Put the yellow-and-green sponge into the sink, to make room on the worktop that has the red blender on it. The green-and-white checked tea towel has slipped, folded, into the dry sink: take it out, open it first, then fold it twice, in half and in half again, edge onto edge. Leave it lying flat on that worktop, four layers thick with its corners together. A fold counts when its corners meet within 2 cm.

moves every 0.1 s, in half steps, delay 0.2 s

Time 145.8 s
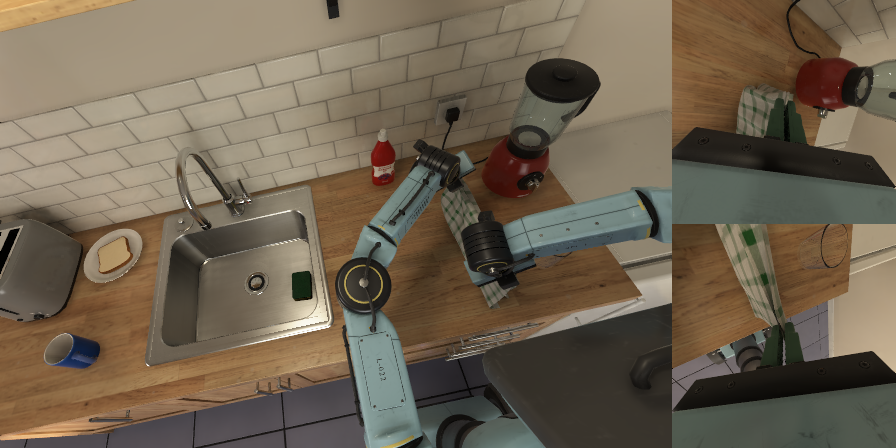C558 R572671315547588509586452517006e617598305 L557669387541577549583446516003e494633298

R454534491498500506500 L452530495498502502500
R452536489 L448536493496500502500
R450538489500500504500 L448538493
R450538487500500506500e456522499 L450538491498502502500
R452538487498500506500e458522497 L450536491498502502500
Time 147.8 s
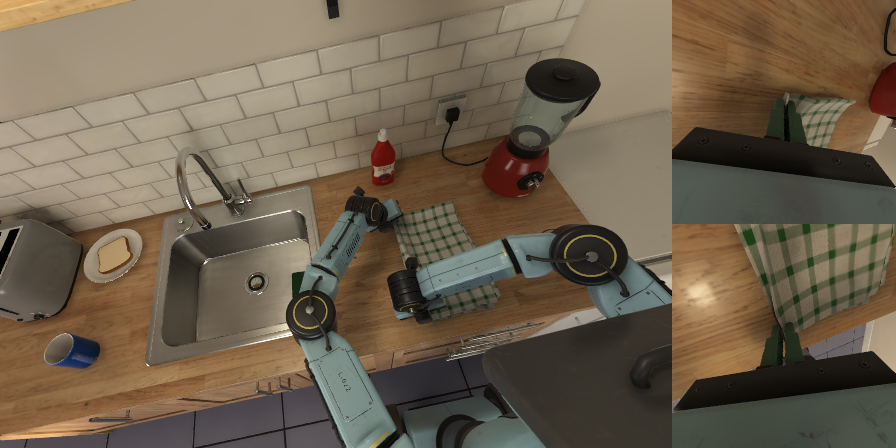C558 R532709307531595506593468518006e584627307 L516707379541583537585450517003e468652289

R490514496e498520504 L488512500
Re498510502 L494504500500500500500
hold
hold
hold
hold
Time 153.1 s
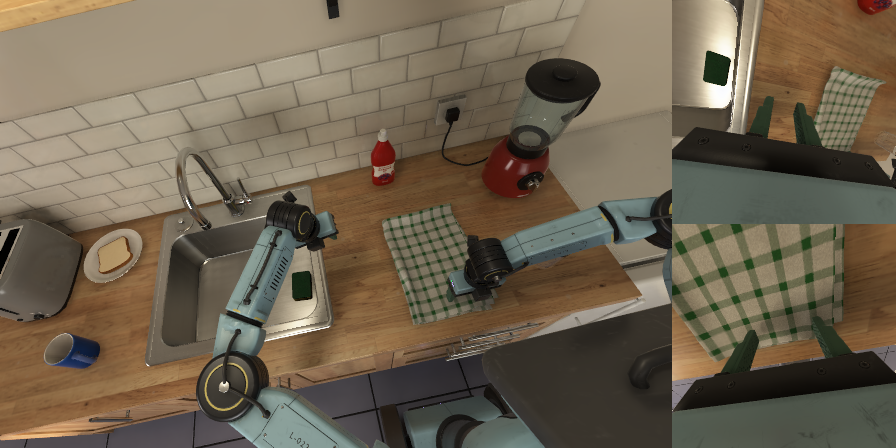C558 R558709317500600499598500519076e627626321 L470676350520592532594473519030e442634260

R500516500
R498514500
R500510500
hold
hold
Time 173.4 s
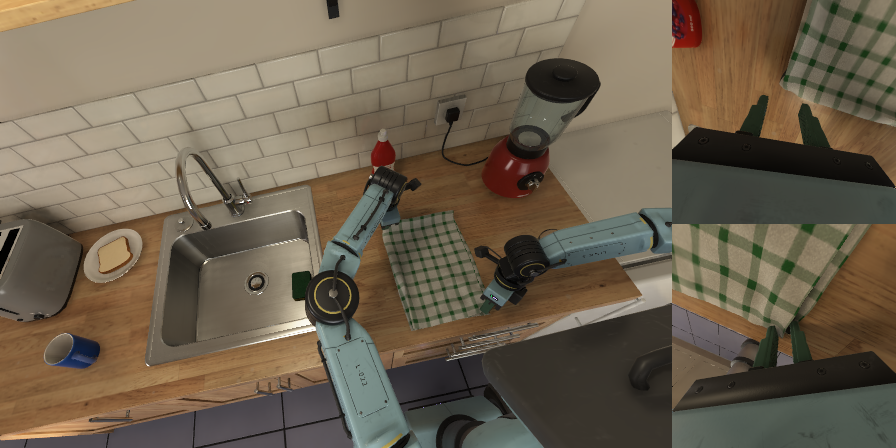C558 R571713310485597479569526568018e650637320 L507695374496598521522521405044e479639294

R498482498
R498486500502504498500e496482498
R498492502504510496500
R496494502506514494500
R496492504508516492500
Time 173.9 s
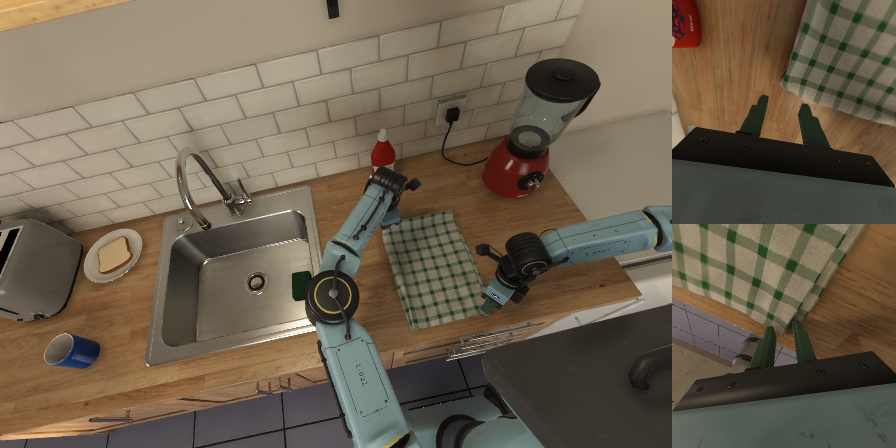C558 R571710310486597479569525568024e650634319 L507695374496598521522521405044e479639294

R496492504510516492500
R494492502510516492500
R496492502510516490500
R496490504510516490500
R494490502510516492500
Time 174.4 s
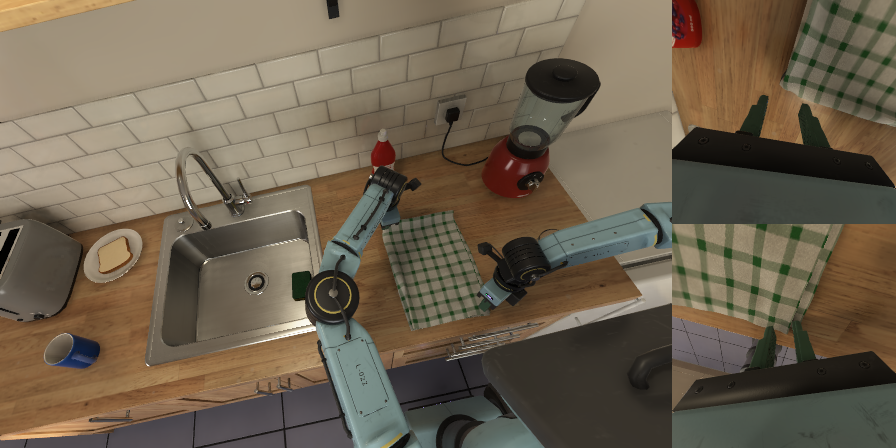C558 R570708311491599489580514558024e646629319 L507695374496598521522521405044e479639294

R494490502510516492500
R496492502508514492500
R498494502506512494500
R498496502
hold
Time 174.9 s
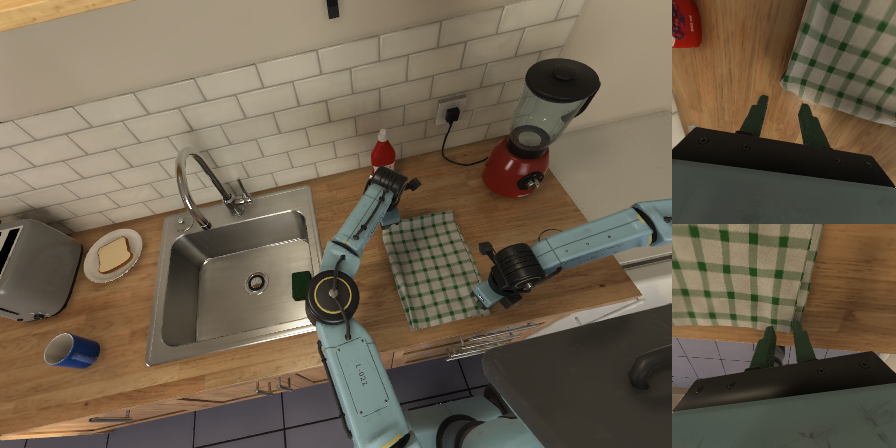C558 R569706311499600498589502546024e639624319 L507695374496598521522521405044e479639294

R500500500500500500500
hold
R500500500500498500534
R502502500500492500500
R502502500500486500500
R502504502500480500500e500498500
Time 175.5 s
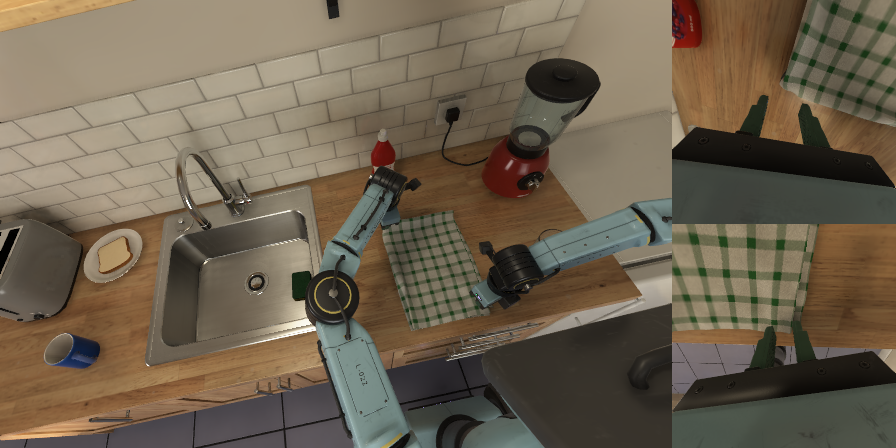C558 R568705312500600500590500544026e638623319 L507695374496598521522521405044e479639294

R504504502500476500500
R504504502500474500500
R504504502500472500500
R504504502500472500500
R504504502500472500500
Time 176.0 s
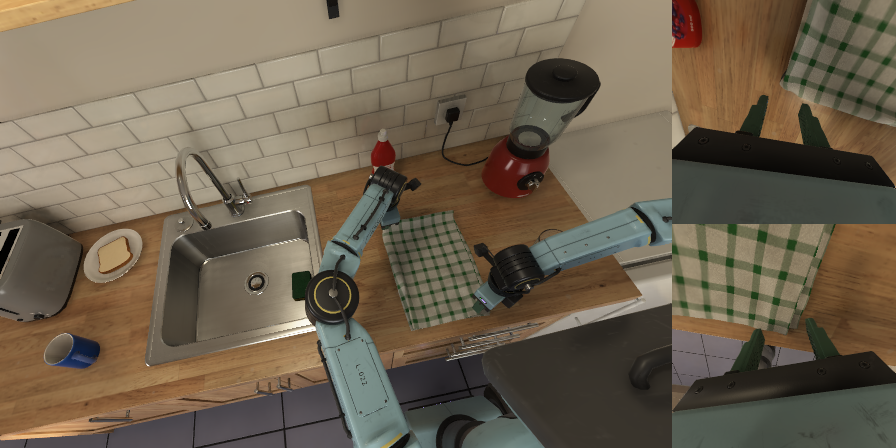C558 R569706312500600500581500558058e639623319 L507695374496598521522521405044e479639294

R504504502500472500500
R504504502500474498500
R504504502500474498500
R502504502500472500500
R504504502500472500500
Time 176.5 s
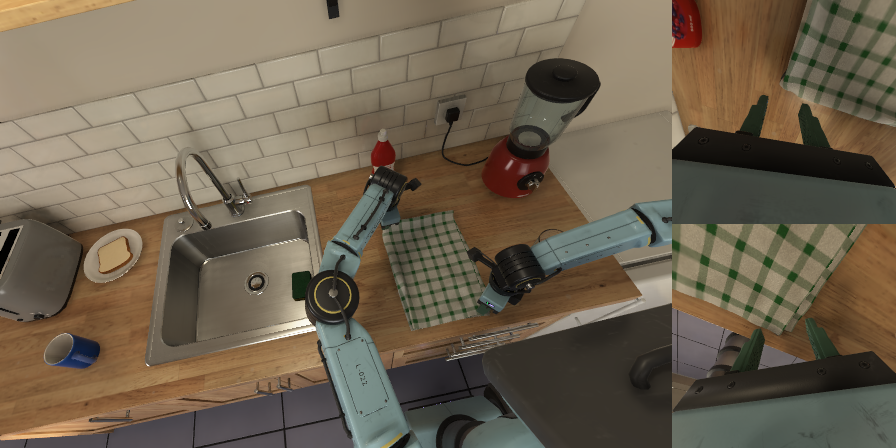C558 R570707312500600499563501578058e640626319 L507695374496598521522521405044e479639294

R504504502502474500500
R504504502502474500500e504500500
R504504502500474500500
R502504502500476500500
R502504502500482500500
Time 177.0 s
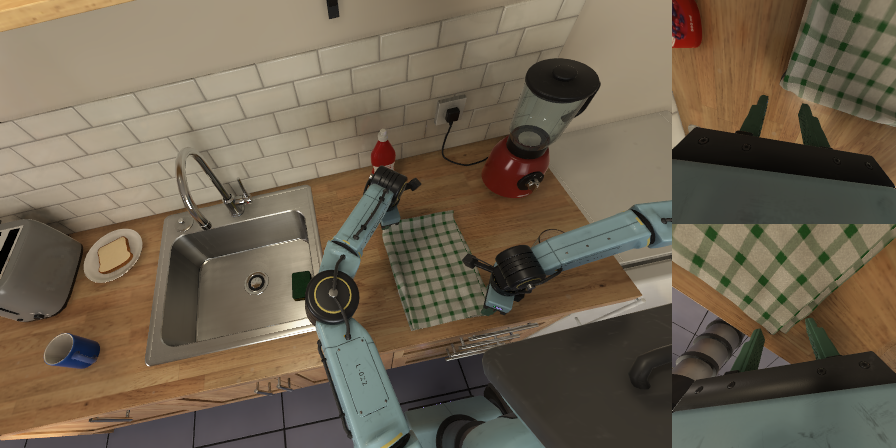C558 R571708313500600500539500592058e641627320 L507695374496598521522521405044e479639294

hold
R500500500500498500500
hold
hold
R500514500
R500526502
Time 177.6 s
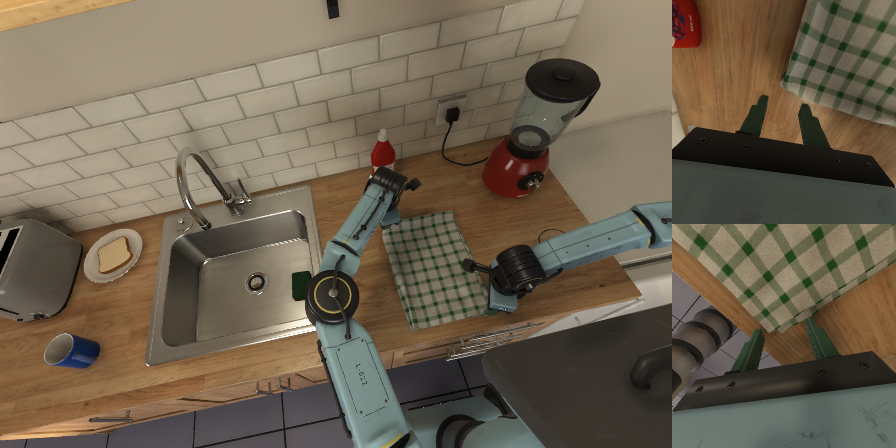C558 R572709313500600500526500597058e642628320 L507695374496598521522521405044e479639294

R500526502
R500518500
R500516500
R500516500
R500512500
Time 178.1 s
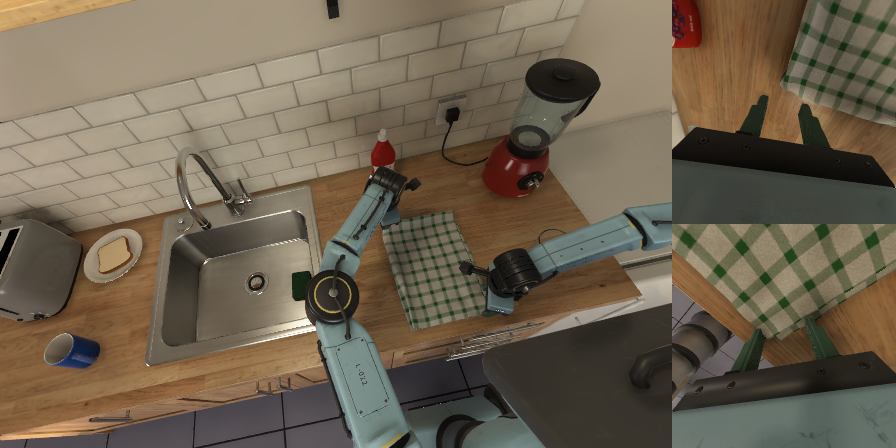C558 R572714313500600500526500597058e641631321 L507695374496598521522521405044e479639294

hold
hold
hold
R500510498500500500492
R500510494
R498510494e490496500
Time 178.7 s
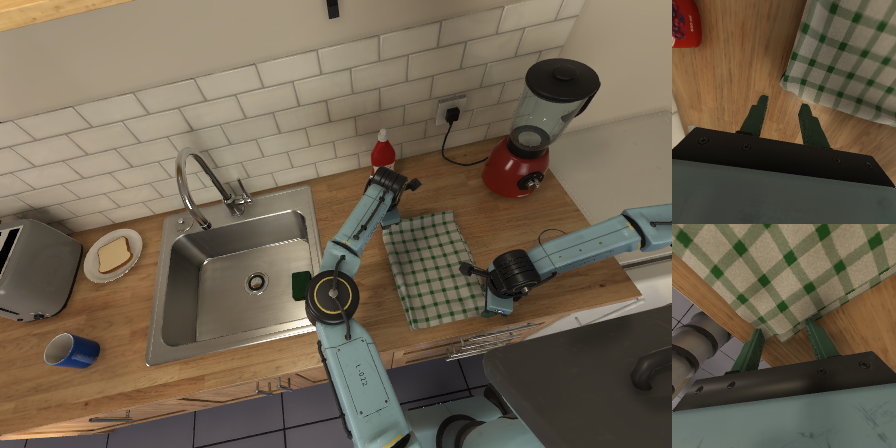C558 R572715313500600500526500597058e641631321 L507695374496598521522521405044e479639294

R500510496
R500510496500500498500
hold
hold
hold
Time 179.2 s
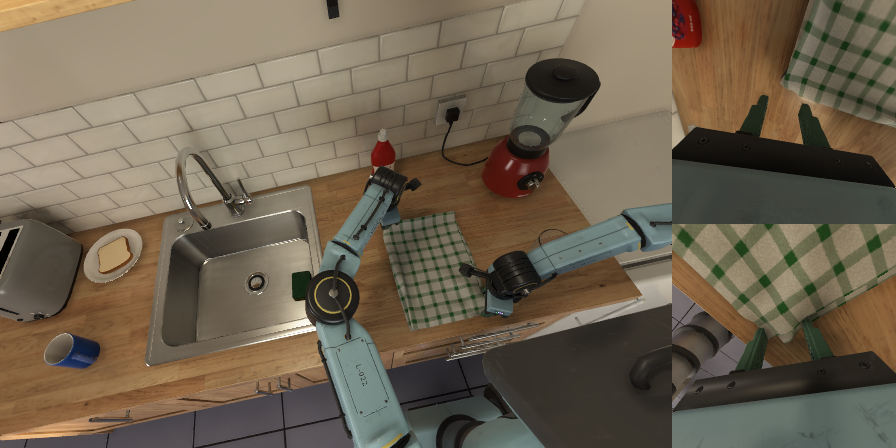C558 R571715313500600500526500597050e640630321 L507695374496598521522521405044e479639294

R500510494500500498490
R500510490
R500510490
R500510494
hold
hold
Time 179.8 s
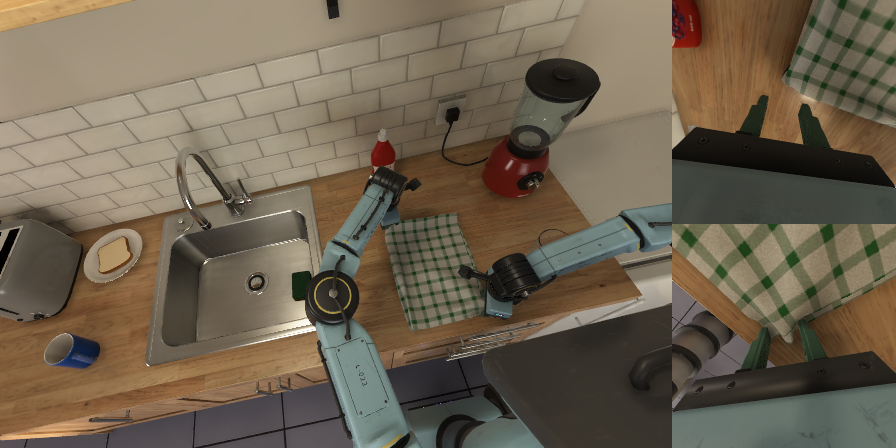C558 R571715312500600500526500597040e639630321 L507695374496598521522521405044e479639294

R502510496
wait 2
R502502496
R502494496
R502486498
R500482500
R498484500500504500500
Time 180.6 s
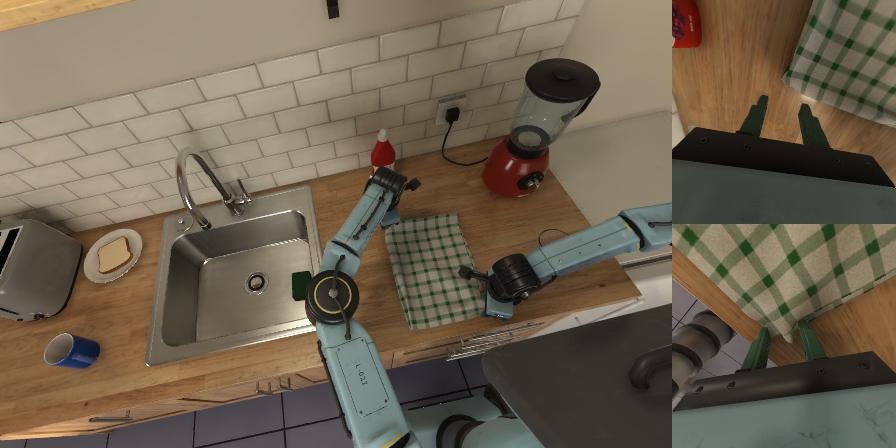C558 R571714311500600500526500597040e639630321 L507695374496598521522521405044e479639294

R498486502500508500500
R500484502500514500500
R500482502500518500500
R500482502500520500500
R498480502500522500500
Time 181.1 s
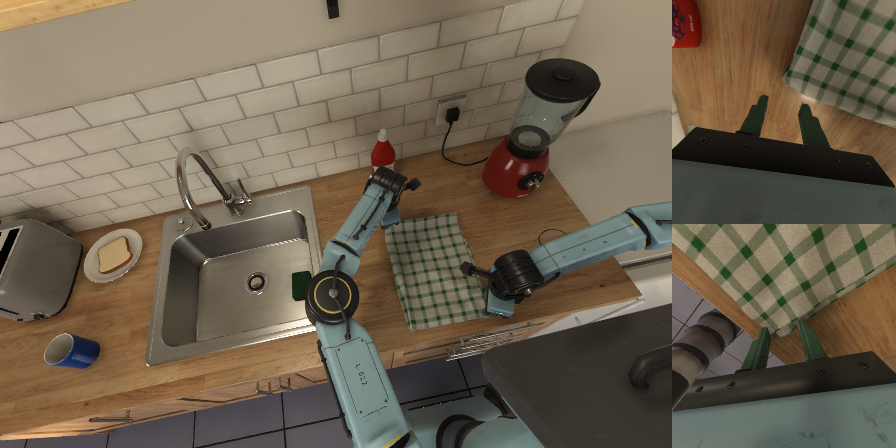C558 R571710311500600500530500595040e640628320 L507695374496598521522521405044e479639294

R498480502500522500500
R498480502500520500500
R498484502500518500500
R498486502500516500500
hold
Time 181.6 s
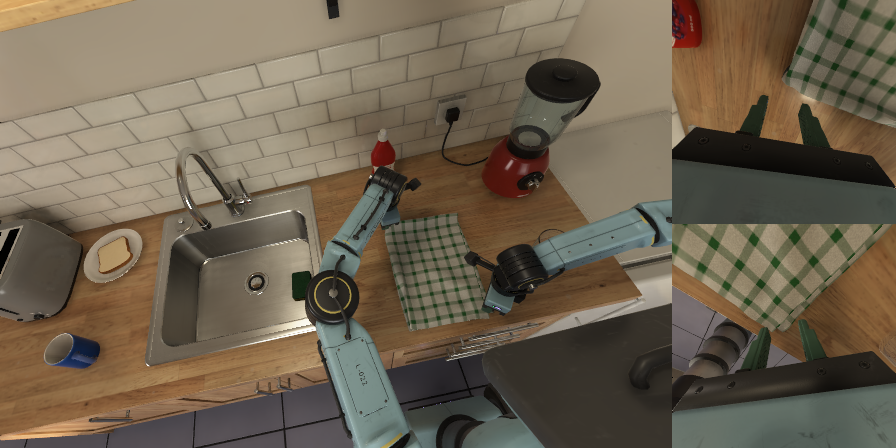C558 R571705312500600500548500588040e641625319 L507695374496598521522521405044e479639294

hold
hold
R496502500504504504487
R494504500510510508500e502490496
R490506498514512512500
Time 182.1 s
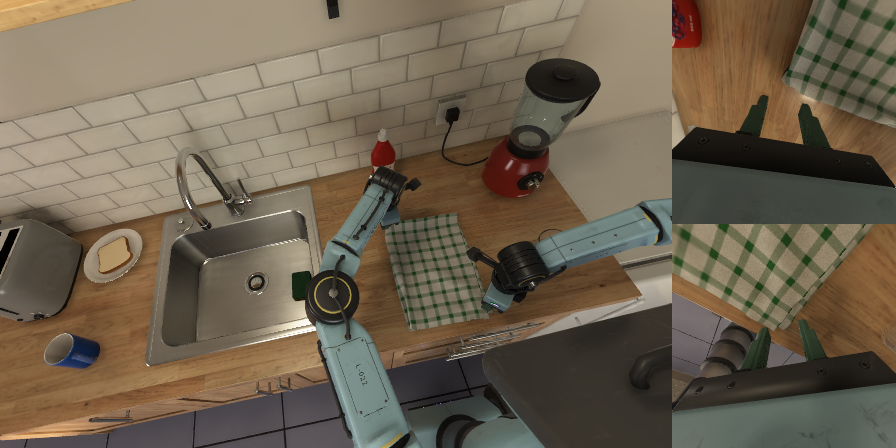C558 R570703312500600500556500583040e641624319 L507695374496598521522521405044e479639294

R488508498514514514500
R488506498516516516500
R488506500516516516500
R486506498516514514500
R486508498518514514500
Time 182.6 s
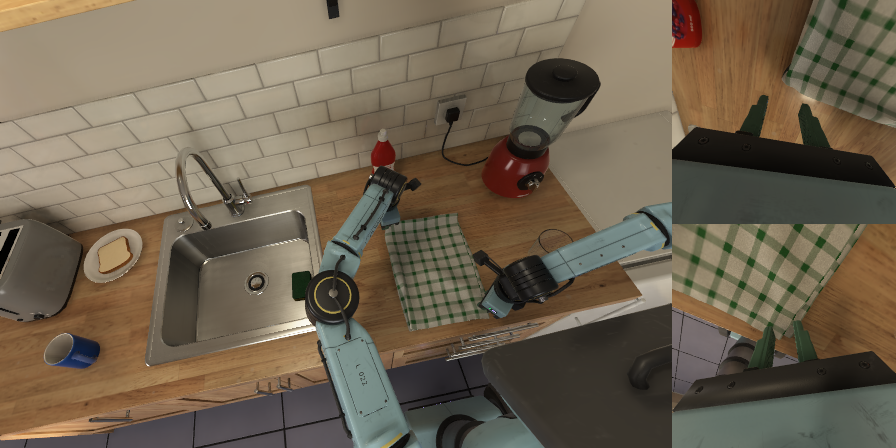C558 R568704312492599511564497577027e641622318 L507695374496598521522521405044e479639294

R488508500518516514500
R490506500516516516500
R488506500516516516500
R488506498518516514500
R488506498518516514500e470510507
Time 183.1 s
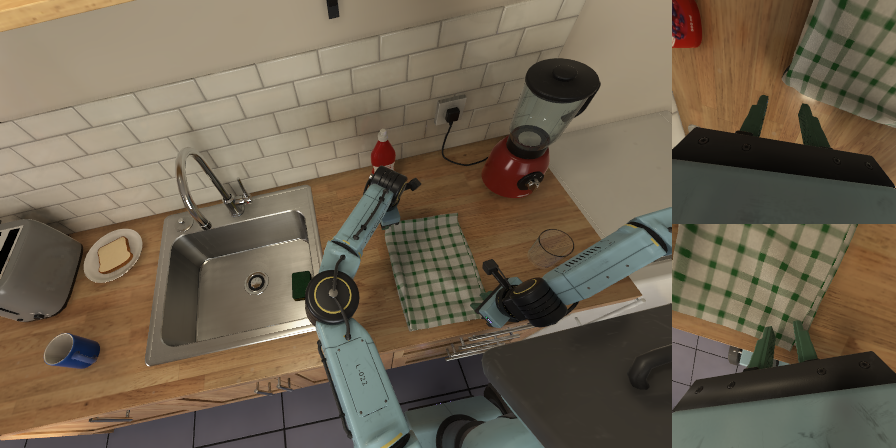C558 R564706312481593531576495565027e639623319 L507695374496598521522521405044e479639294

R490506500516516514500
R490506498516516516500
R490506498516516516500
R490504498516516514500
R490504500516514514500
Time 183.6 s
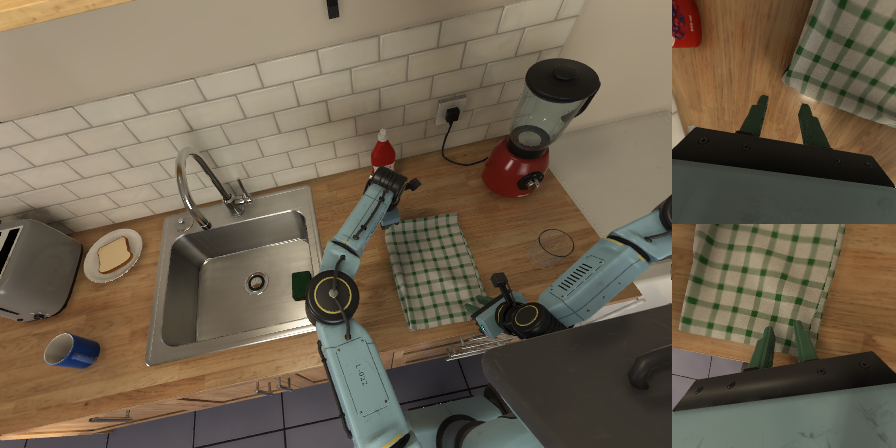C558 R561708311475584549586496551027e631627321 L507695374496598521522521405044e479639294

R492504500514512512500
R494504498512510510500
hold
hold
hold
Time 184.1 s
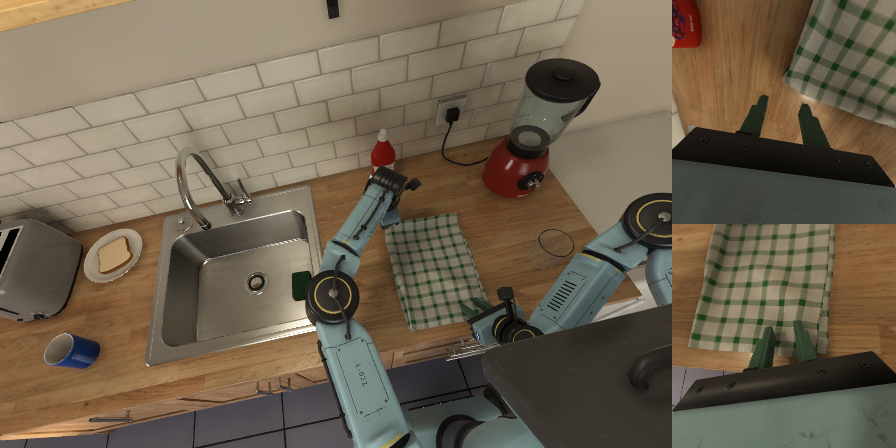C558 R559709311473573563592500540027e622634322 L507695374496598521522521405044e479639294

R504498502498500498518 L508502488500494498500
R508496502496498498500 L518502476500486496500
R512492504494496496500 L529502463500480494500
R518492504490496494500 L537504455498474492500e482490490
R520490506488496494500 L539504451498470490500e482484488
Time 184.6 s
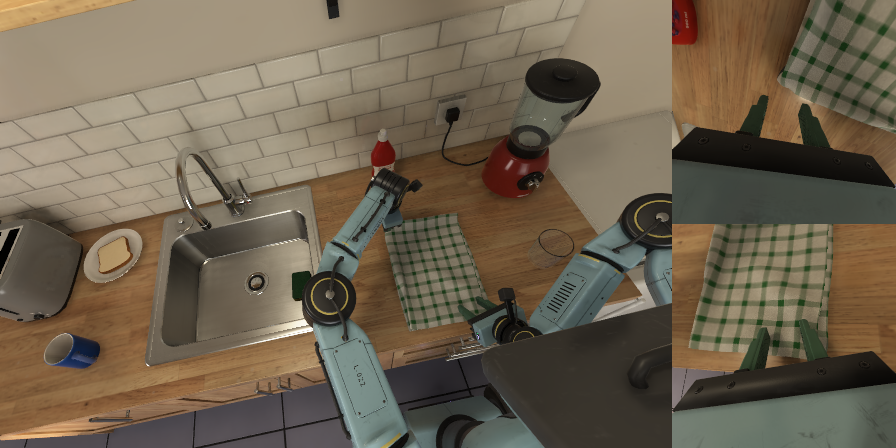C558 R560709311473573562592500540045e623633322 L509696371496598521528521406044e477638293

R520490506488494494500 L543504447500470490500
R522488504488492494500 L543506445500470490500
R526488505486492494500 L543504447498468490500
R528490505486494492500 L543504449498468490500
R530490507486494492500 L543504447498468490500
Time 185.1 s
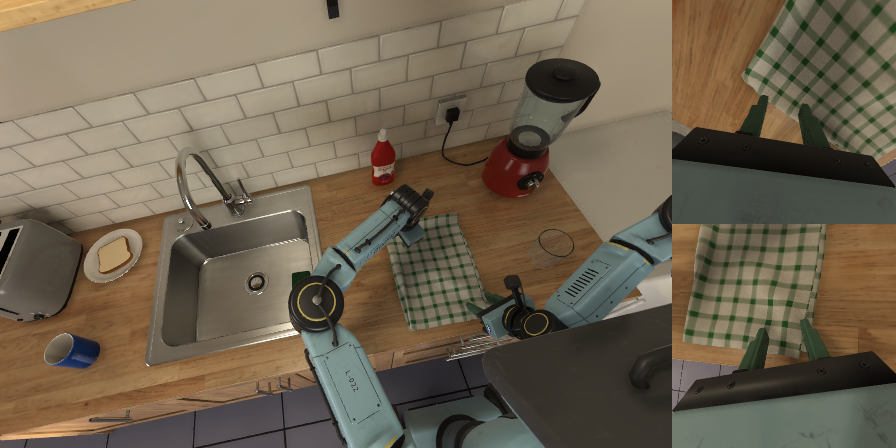C558 R565706313474581553589500545045e635628321 L520697358500598520553517417044e472635290

R530492505486492494500 L543504447498468490500
R530494505488492498500 L543504447500470490500
R532498503488492498500 L543506449500470490500e500490498
R534498503486490498500 L541506451498468490500
R538498505486490498500 L539504455498468490500
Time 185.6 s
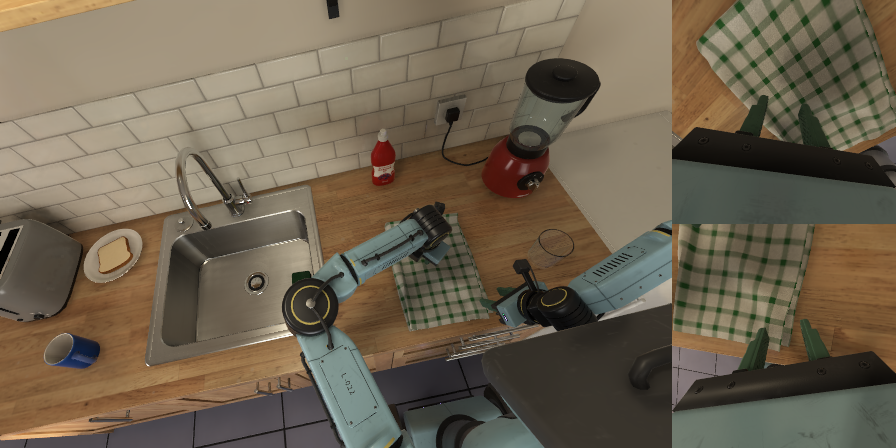C558 R572703314475588541587501550045e651624316 L531698345504598519574510434044e470635289

R540498507486490498500 L537506457500468490500
R538500505486490500500e555496467 L543510453500468494500
R536498505488492500500e551500469 L551514447500468496500
R538498503488492500500e547504469 L553516447500468498500
R536498503486490498500e543510473 L551518453500468500500
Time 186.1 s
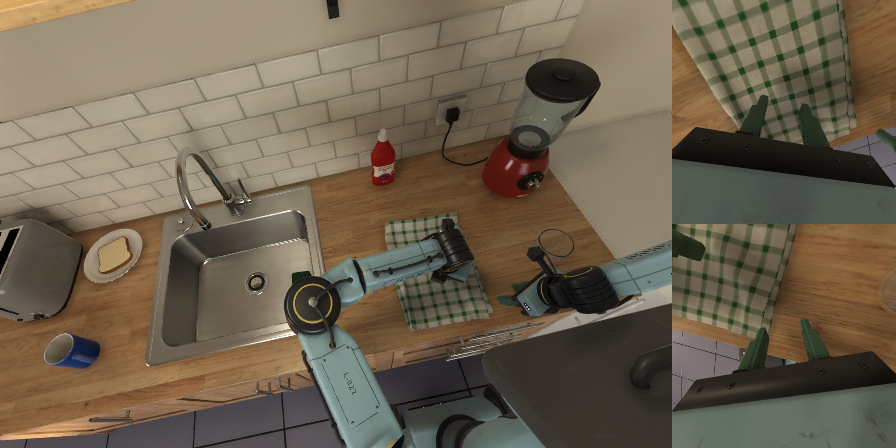C558 R583703315472593526581508558045e667623309 L544700331507598520592501461044e473633290

R532500503488492498500e538508475 L547520457500468500500
R530500503490494498500e528510479 L543518459502470500500
R524498504492494498500e526512483 L535514467502476500500
R516498502494496500500e520516488 L526510476500482500500
R508500502 L514506488
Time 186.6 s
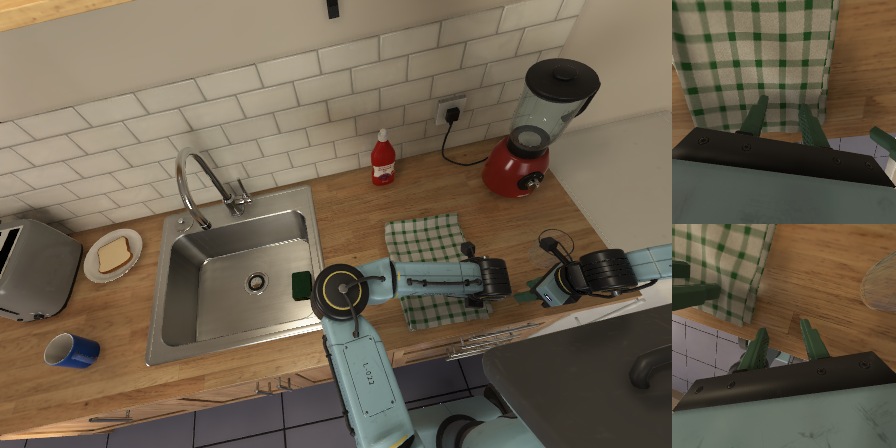C558 R592702316471595513577515562045e678625301 L557705318502598521599500490044e485633295

hold
R500500500 L500500500
hold
L500502500500498500500
L498514500
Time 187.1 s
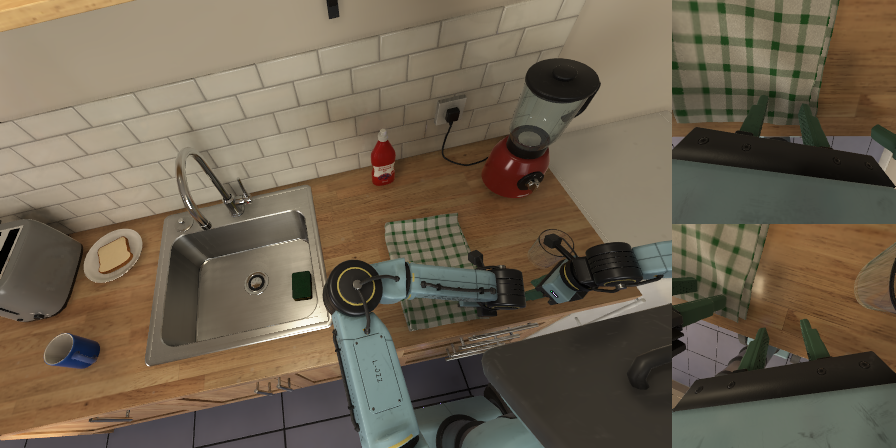C558 R594702317471595510576517563045e681627300 L561706314500598521600500498044e489633297

L496526500500500500500
L498526500
L498520500
L500518500
L500516500
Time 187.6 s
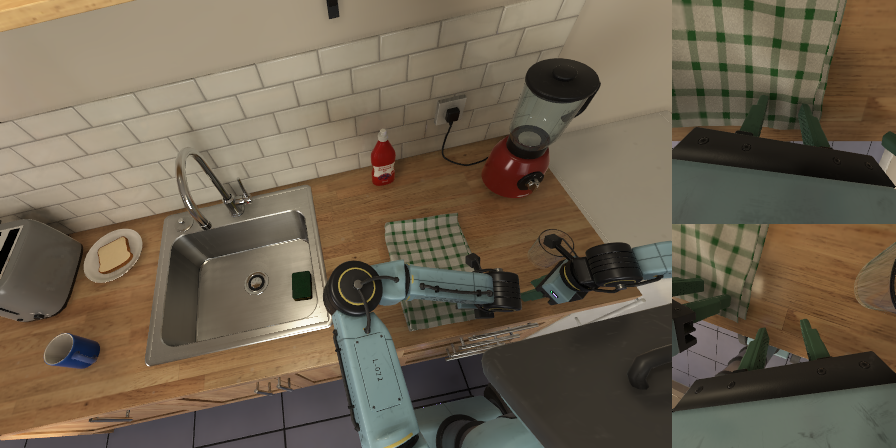C558 R594702316471595510576517563045e681628300 L560710314500598521600500499044e489636297

L500510498
hold
hold
L500508500498500500490
L500508500500500502490
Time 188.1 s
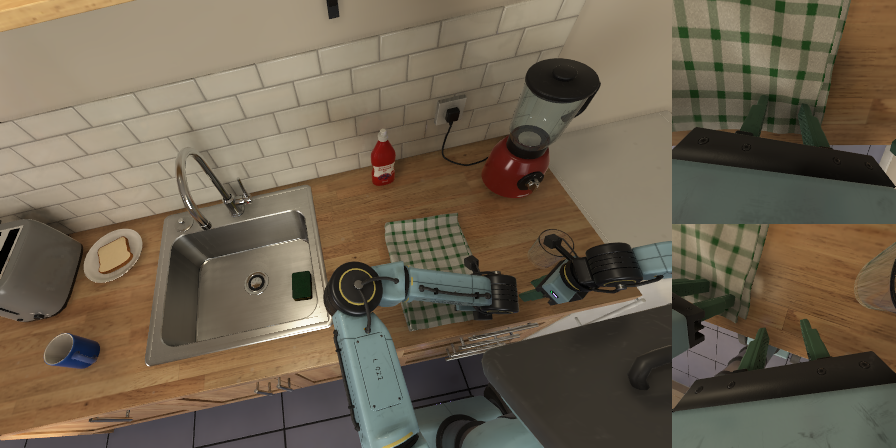C558 R594702316471595510576517563045e681627300 L560713314501598521600500499043e489637297

L498510500500500502490
L498510498500500502490
L496508498498500502490
L496508500498500502490
L496510500500500502490e502494500
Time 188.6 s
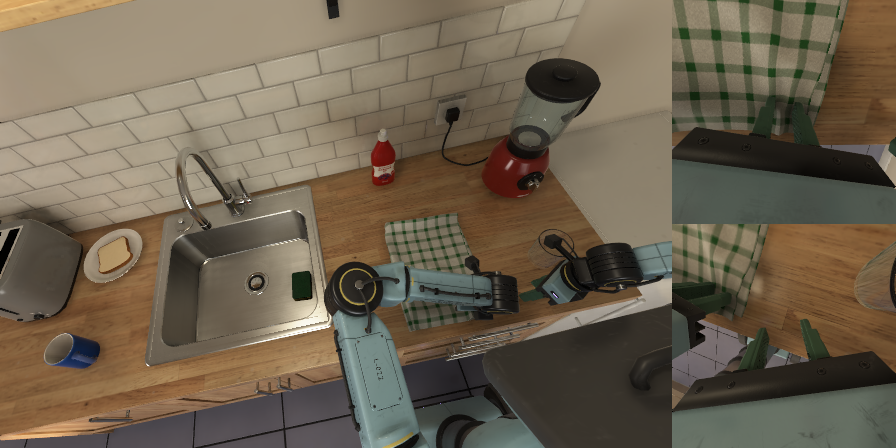C558 R594702316471595510576517563045e681628300 L561713314501598522600499499025e489637297

L496508500500500502492e502494500
L496508500498500502493
L496510500
L498510498
hold
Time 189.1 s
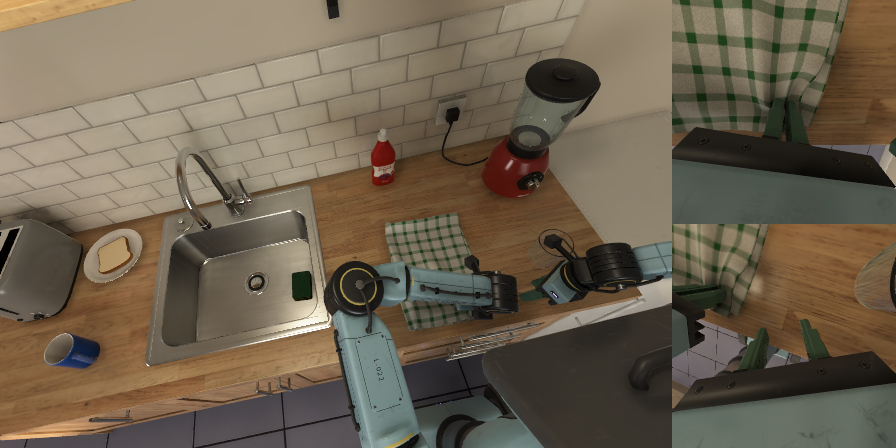C558 R594702316471595510576517563045e681628300 L561712314501598521600499498007e489636297

hold
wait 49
L496496498
L494480498
L496468498500500500495
L496466498
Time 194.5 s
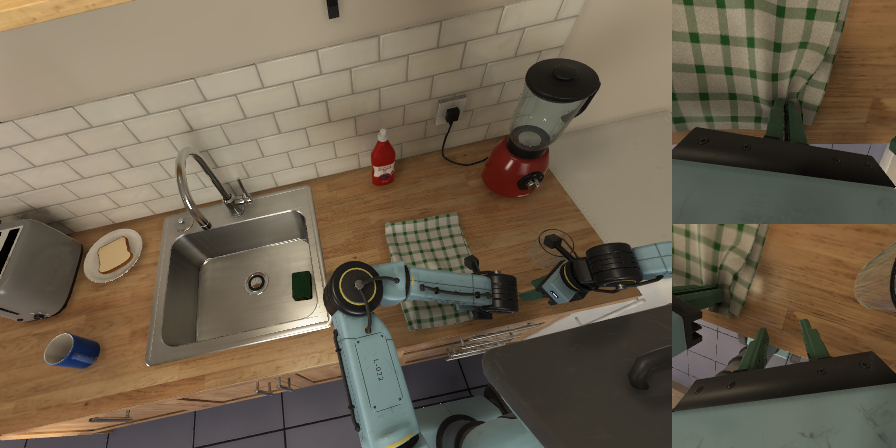C558 R594702316471595510576517563045e681628300 L560711314500598521600500498004e489636297

L498478500
hold
L500500500
hold
hold
hold
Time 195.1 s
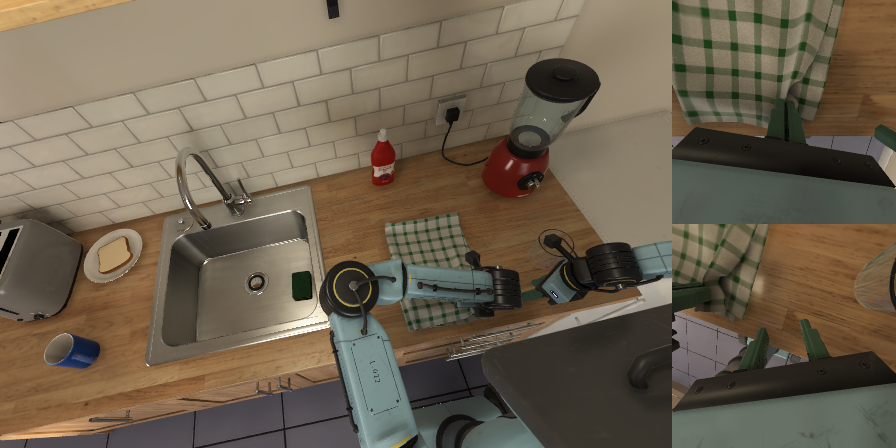C558 R594702316471595510576517563045e681628300 L560706314500598521600500498002e488633296

R492502498502504498509 L494496500500500498500
R484502496504512496500 L486490502500500494500
R474502495506520494500 L478486504500500492500
R470502493508524492500 L474484505500500490500
R468502491508524492500 L472480505500500488500
R466504491508526492500 L470478505500500488500
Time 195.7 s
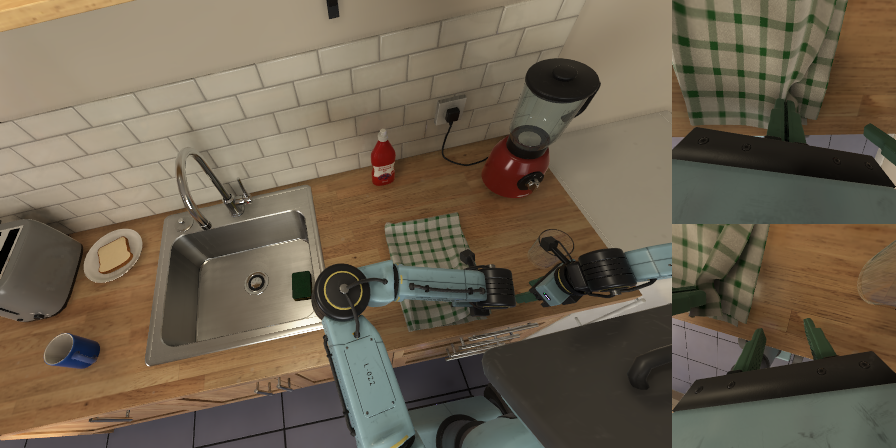C558 R591703316474596515581513557054e676625303 L557704314504598521600497498002e483632294

R462504491508528492500 L468480507500500486500
R462504491508526494500 L466482509500500486500
R462506491506526496500 L466482509500500488500
R462508491504528500500e422490522 L466484509500500488500
R460510489502530502500 L466486511500498488500
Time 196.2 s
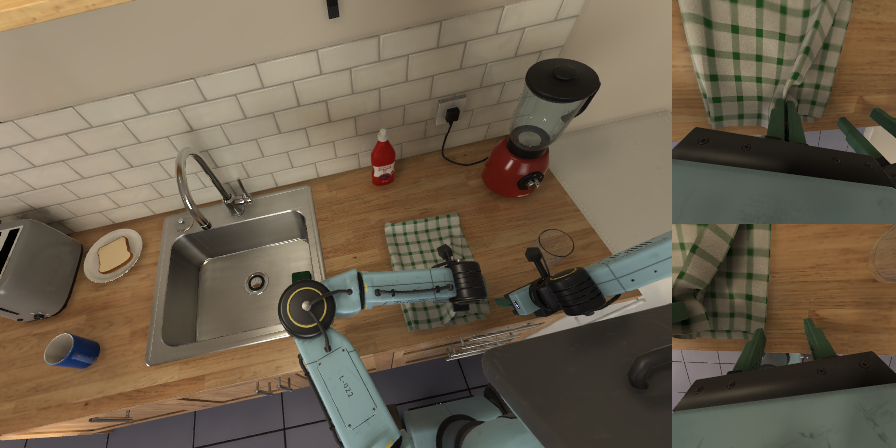C558 R582704313487595527593502536054e655620313 L548698316516596521599485498002e468633287

R458510489502530502500 L464488513500498488500
R456512487502528502500 L464488513500500488500
R456512489502528502500 L466488513500500488500
R456512489502528504500 L468490511500500490500e471502471
R458512489502526504500 L472492511500500492500
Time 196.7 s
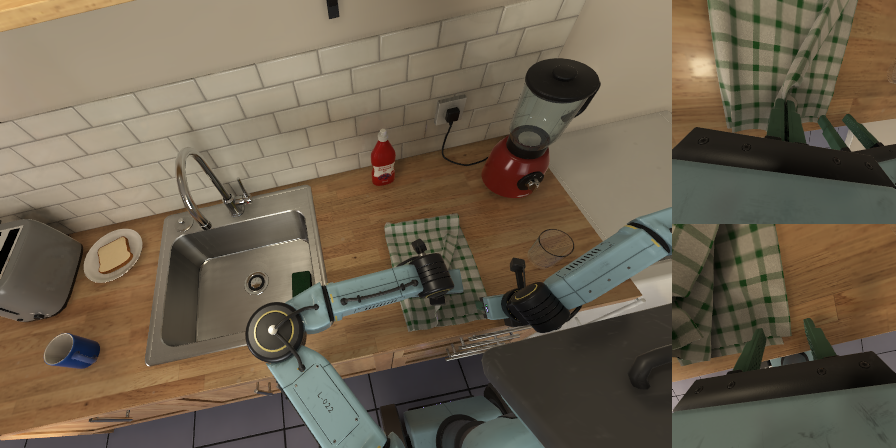C558 R571706310496595532599501510054e635620318 L539694319526594522596474499002e456636278

R466508491500522502500 L478492508500500494500
R476506494500518502500 L482494506500500494500
R486504498 L490496504
hold
R500500500500500500500
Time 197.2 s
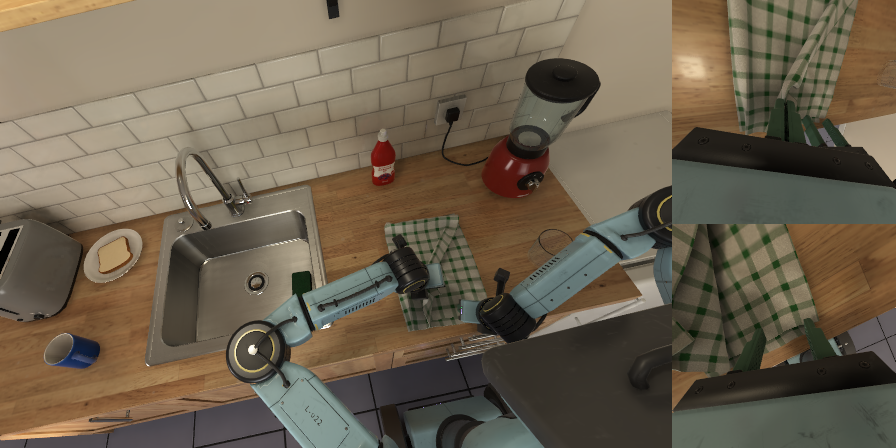C558 R561709308501594534599503488054e620623319 L532692322533592522594467498002e449637272

L500500500
hold
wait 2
R500502500
R500510500
R500518502
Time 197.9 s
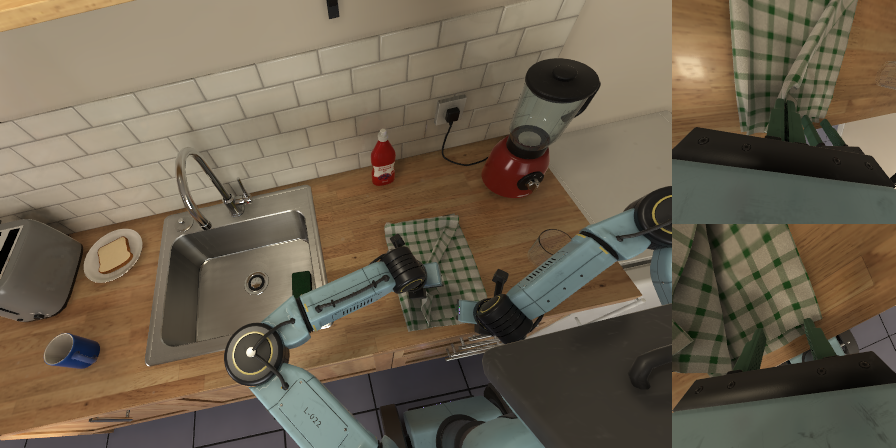C558 R560709308502594534599503486054e619623319 L531692322533592522594466498002e449637271

R500520502
R500518500
R500516500
R500514500
R500510500
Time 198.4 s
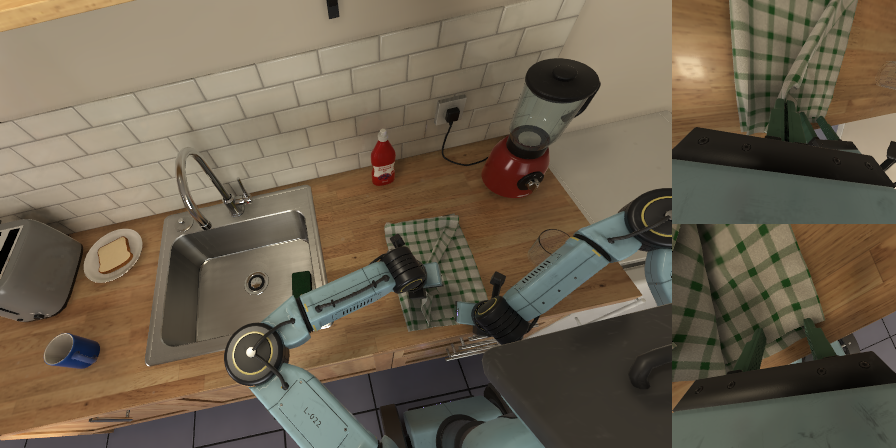C558 R560713308502594534599503486054e618626320 L531692322533592522594466499002e449637271

hold
hold
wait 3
R498510500500500502513
R494510502
R494510502
